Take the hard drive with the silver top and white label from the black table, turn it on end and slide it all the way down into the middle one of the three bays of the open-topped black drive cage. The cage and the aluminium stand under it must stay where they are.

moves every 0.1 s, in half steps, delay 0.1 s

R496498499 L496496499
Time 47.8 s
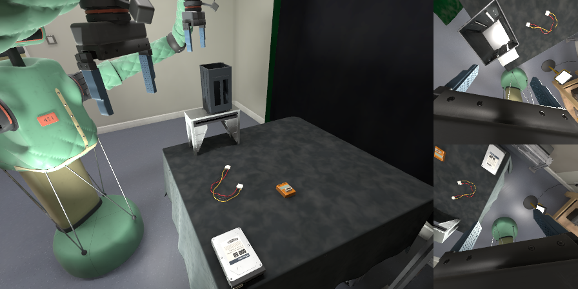C532 R459529342500600500462500408110e353528299 L480524481500600500462500408110e439524587

R504506497500502500500e509500507
R514522496500506500500e505490507
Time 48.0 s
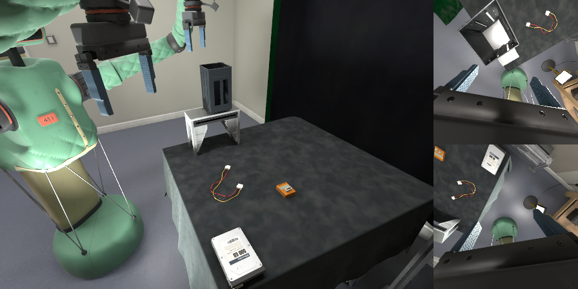C532 R459529342500600500461500408110e353528299 L480524481500600500462500408110e439524587

R525542494500510500500e503480510
R537560492500514500500e506470515
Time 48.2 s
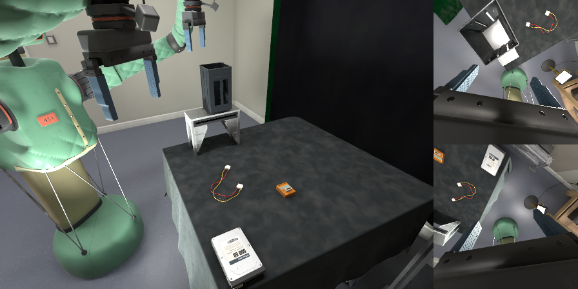C532 R461533342500600500459500409110e352526300 L480524481500600500462500408110e439524587

R547574489500518498500e517484518 L498498498
R551582488500520498500e533514517
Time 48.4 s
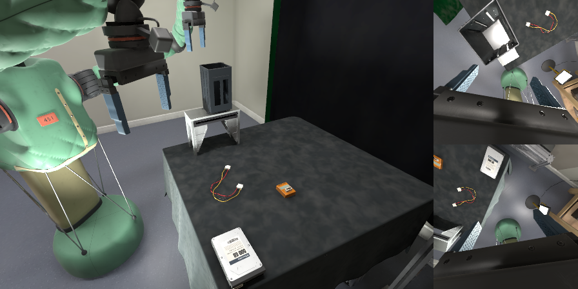C532 R466540341499600500454499411110e352522301 L480524481500600500462500408110e439524587

R553588488500520498500e543538516
R553592488502520500500e549546517
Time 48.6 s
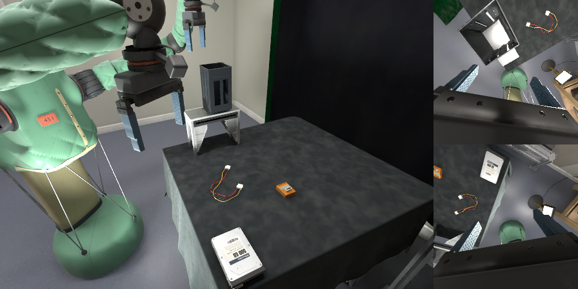C532 R472549340499600500447499415110e353523302 L480524481500600500462500408110e440524587

R551590488502520500500e547546519
R549590491500520498500
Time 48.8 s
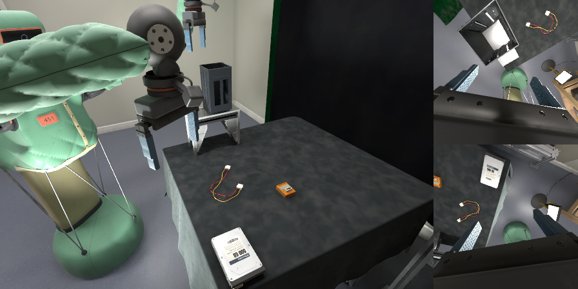C532 R478560338499600501441500419110e357527303 L481524481500600500461500408110e440524587

R547590491498520498500
R547590491500520498500
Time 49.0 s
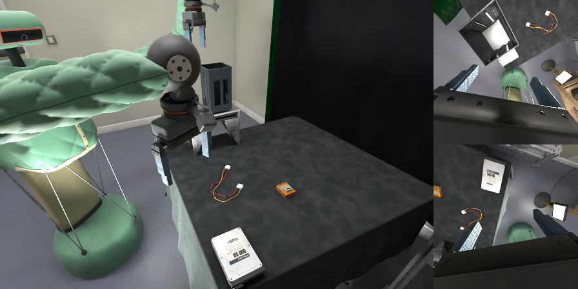C532 R484570338499600500435500424110e361531304 L481524481500600500461500408110e440524587

R547592491500520498500
R543594489500520498500
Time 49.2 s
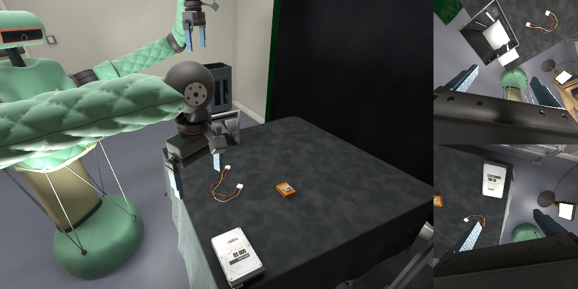C532 R489580337499600500429500429110e365535306 L481524481500600500462500408110e439524587

R541594490500520498500
R539594492500520498500
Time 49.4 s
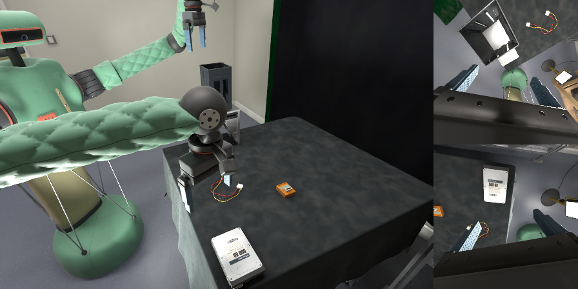C532 R494590336500600500424500435110e369540308 L481524481500600500462500408110e439524587

R537594492500520500500
R533598493500520500500
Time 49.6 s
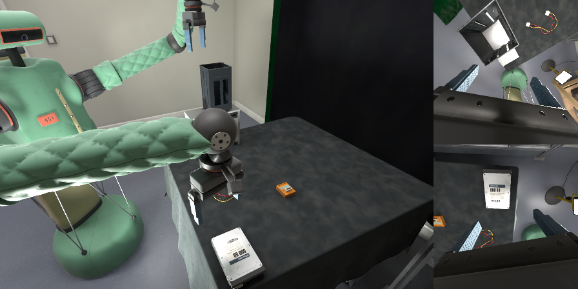C532 R499601335500600500419500441110e372546310 L481524481500600500462500408110e439524587

R529600492500520498500
R525602494500520498500
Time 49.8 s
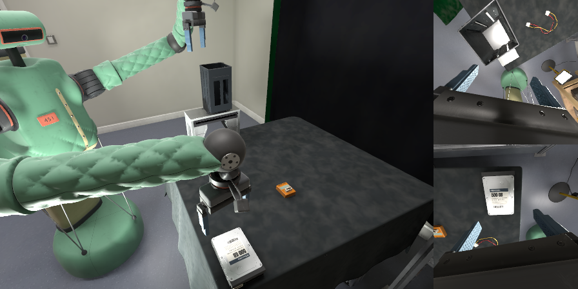C532 R502612334499600500415500447110e376551313 L481524481500600500462500408110e439524587

R519594495500518498500
R514586498500516498500
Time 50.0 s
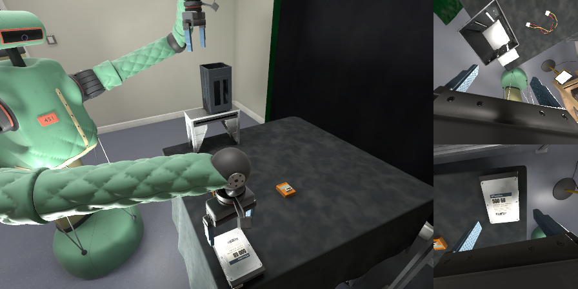C532 R505623334500600500411500453110e379557315 L481524481500600500462500408110e439524587

R506562497500512498500
R500544498500510500500
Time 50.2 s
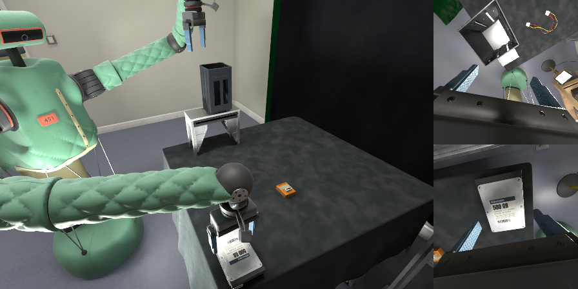C532 R507632333500600500409500458110e380562316 L481524481500600500462500408110e439524587

R498524498
hold
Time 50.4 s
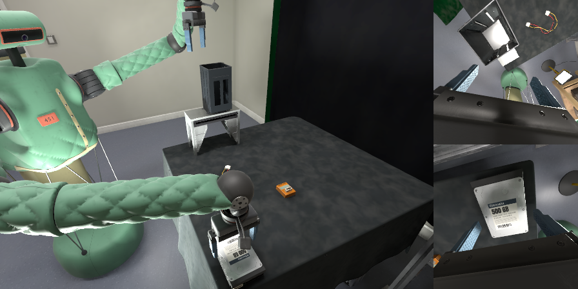C532 R507636333500600500408500461110e381565317 L480524481500600500462500408110e439524587

R498498500500500498500
hold
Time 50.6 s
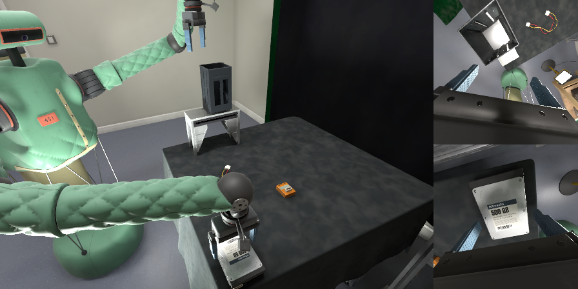C532 R507637333500600500408500461110e381565317 L480524481500600500462500408110e439524587

hold
R498500498
R500502498
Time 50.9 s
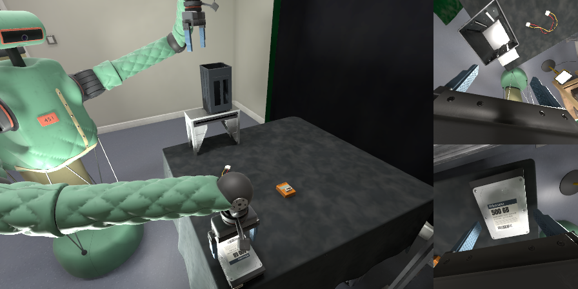C532 R507637333500600500408500462110e381565317 L480524481500600500462500408110e439524587

R500506498
R500506498
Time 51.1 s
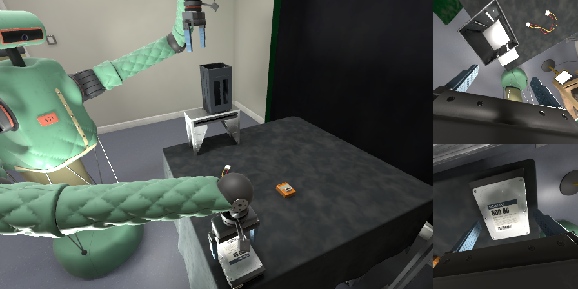C532 R507637333500600500408500462110e381566317 L481524481500600500462500408110e439524587

R498508500
R498508500
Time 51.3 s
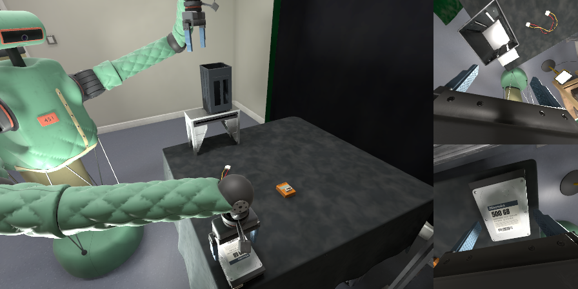C532 R508638333500600500408500462110e381566318 L481524481500600500462500408110e439524587

R498508500
R498506498
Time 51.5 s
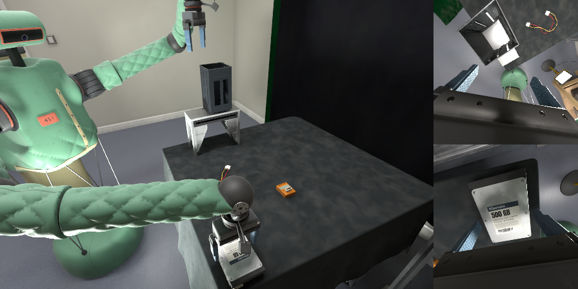C532 R508640333500600500408500462110e382567318 L481524481500600500462500408110e439524587

R496506499
R496508499500502500500
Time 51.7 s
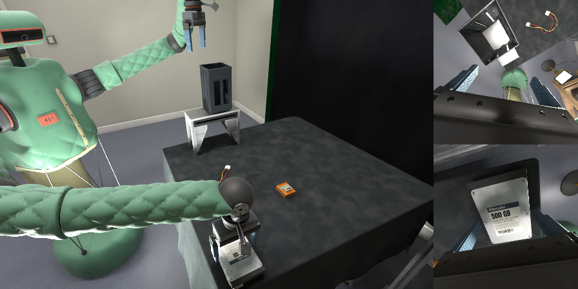C532 R508641333500600500408500461110e382567318 L481524481500600500462500408110e439524587

R498508500
R498508500
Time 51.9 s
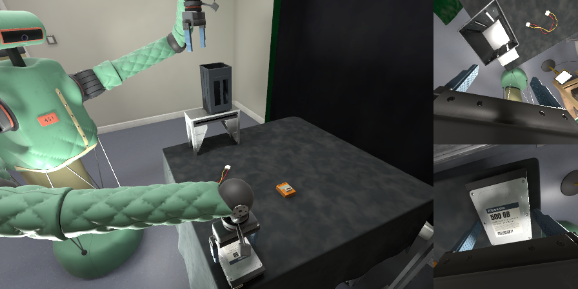C532 R507642333500600500407500462110e382568318 L481524481500600500462500408110e439524587

R498508500
R496508499
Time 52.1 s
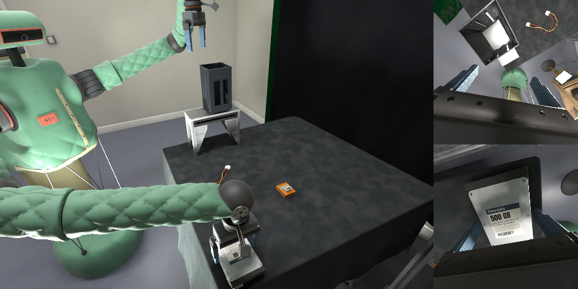C532 R508643333500600500407500462110e382569318 L481524481500600500462500408110e439524587

R498506498
R498506498
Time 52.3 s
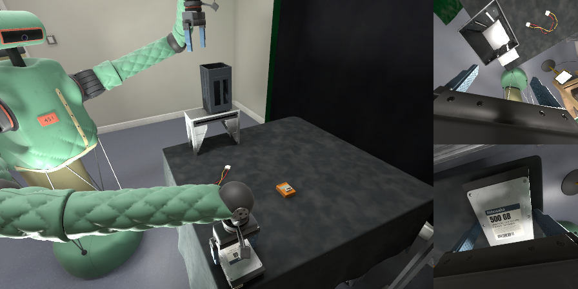C532 R508644333500600500407500462110e382569318 L481524481500600500462500408110e439524587

R498508500
R496508501
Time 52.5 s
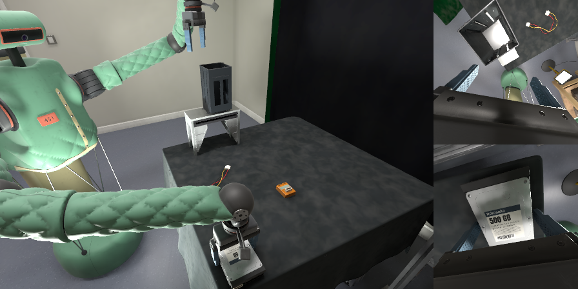C532 R508645333500600500407500462110e382570318 L480524481500600500462500408110e439524587

hold
R498500498
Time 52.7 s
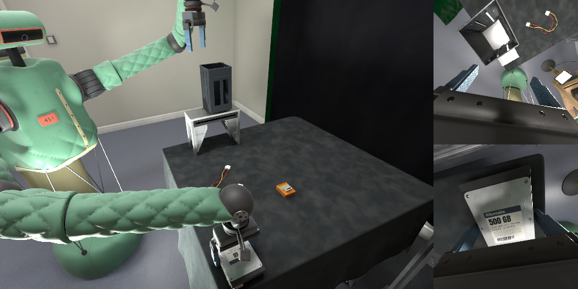C532 R508646333500600500407500462110e382570318 L481524481500600500462500408110e439524587

hold
hold
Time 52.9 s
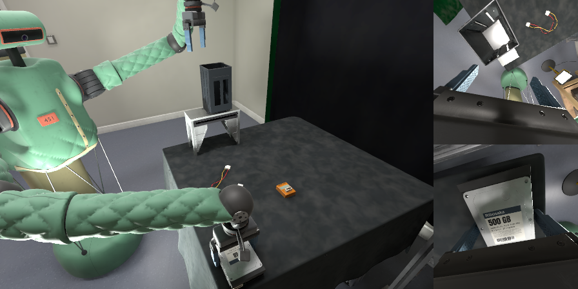C532 R508647333500600500407500462110e382571318 L481524481500600500462500408110e439524587

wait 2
R496494499
R494492499
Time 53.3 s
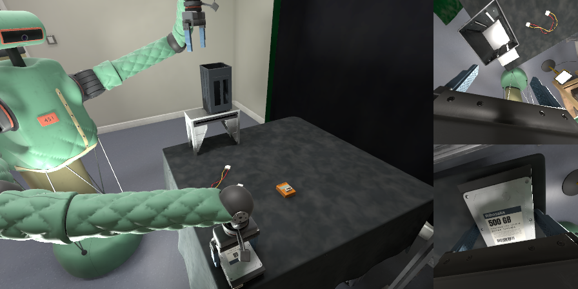C532 R508647333500600500407500462110e382571319 L481524481500600500462500408110e439524587

hold
hold
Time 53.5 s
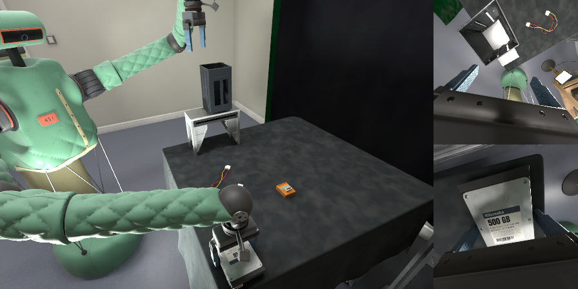C532 R507646333500600500407500462110e382570318 L481524481500600500462500408110e439524587

hold
R498498500500500500460 L496496499500500500460
R498496500500500500460 L496496499500500500460
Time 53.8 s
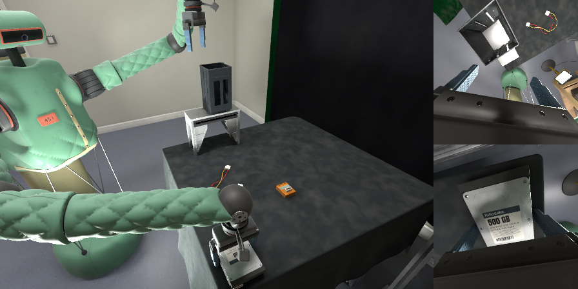C532 R507646333500600500407500462110e382570318 L481524481500600500462500408110e439524587

R498496500500500500460 L496496499500500500464
R496496499500500500490
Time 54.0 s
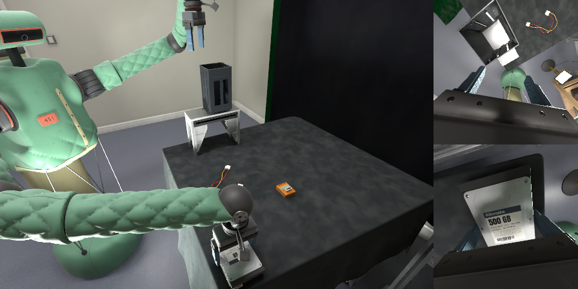C532 R507646333500600500407500462101e382570318 L480524481500600500462500408072e439524587

R496496499500500500490
R498496498500500500490
R498488500 L497496494500498500500
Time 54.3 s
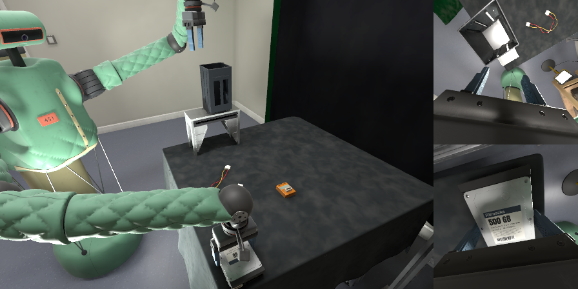C532 R507646333500600500407500462101e382570318 L480524481500600500462500408068e439524587

R496472501 L498492484502492498500e507488481
R496448503497498496500 L498488472504482497500e506470471
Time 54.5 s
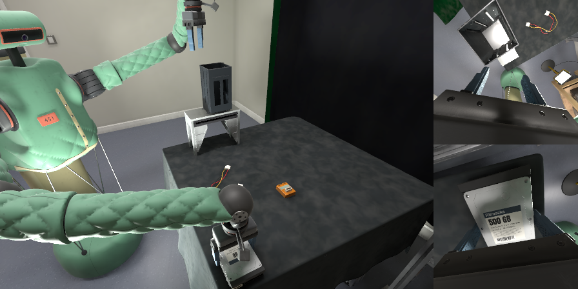C532 R507646333500600500407500462101e382570318 L481524480499600500463500407068e440524587

R497428507493496493500 L496482462504476499500e503454463
R494410513490494489500 L499482454504470499500e503448455
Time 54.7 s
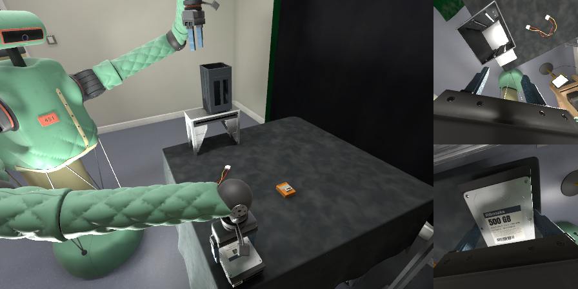C532 R507640333501600499408501461101e381568317 L481523477500600501470501405068e439521585

R491396522485494484500 L501480451504468497500e502442449
R491392532481492481500 L500482449504468499500e500442447
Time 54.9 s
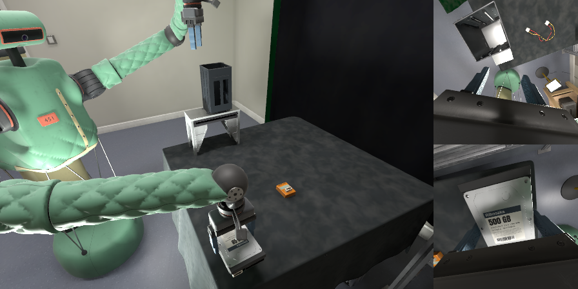C532 R507631335506600494409503459101e379563315 L481521472500600503481503402068e439514581

R488392544479488479500 L500482449504466499500e498442444
R485396551476488477500 L502482447504466497500e495440440
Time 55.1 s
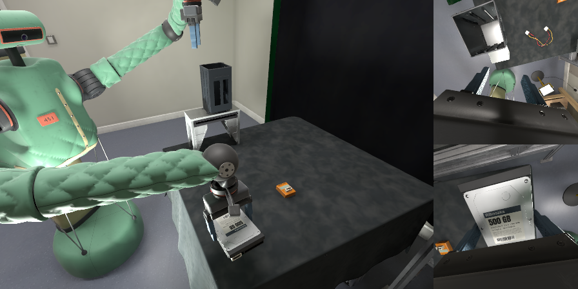C532 R506620339514598487411507456101e376556312 L482520467499600505493505400068e438508577

R482400555476488477500 L502482447504466497500e492438436
R481404560474488476500 L498482446504466499500e490438435
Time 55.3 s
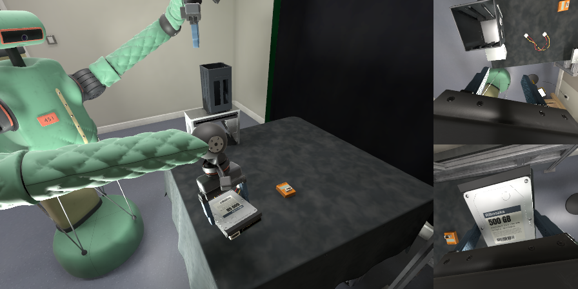C532 R504610345523595479413510451101e373549311 L482518461499600506506506400068e437501572

R481408564474486476500 L500482447504466499500e494448430
R480414568476486475500 L500482447504468497500e502464431
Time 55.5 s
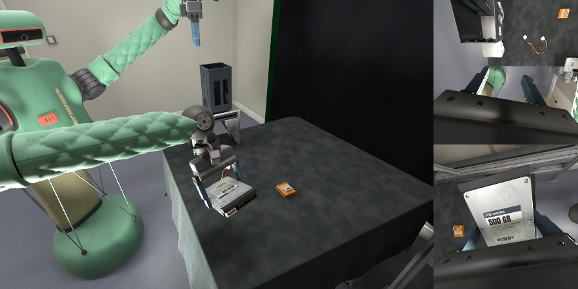C532 R503600351533590471417513446101e371542310 L482517455498600508519508402068e435493566

R480416570474488474500 L502486447504466497500e509476428
R480420570474488474500 L500486447504466497500e511482428
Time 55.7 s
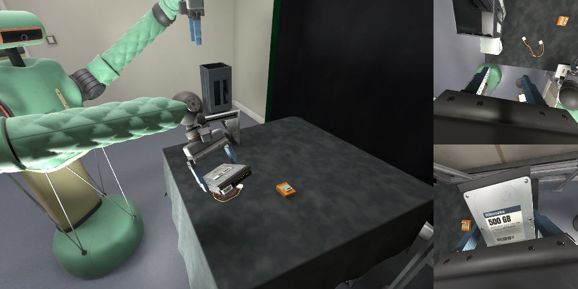C532 R501591358542584465421515441101e370536310 L483515450498600509530509405068e433488560

R479420576474486476500 L500486447504466499500e511484426
R477424574474488476500 L498486448504468499500e509486426
